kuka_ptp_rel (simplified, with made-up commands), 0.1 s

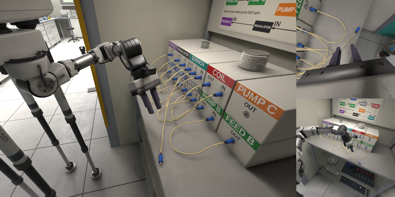R joints -77 94 71 125 -93 -73 -20, 705 36 139, 46 -27 -85, -51 -86 0, 31. Torso joints 624. Base. Camera 787 -355 454, -22 80 -56, 97 26 0

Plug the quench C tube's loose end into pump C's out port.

PTP_REL {A1 2.65, A2 -1.77, A3 1.19, A4 -1.77, A5 -0.73, A6 0.29, A7 5.84}
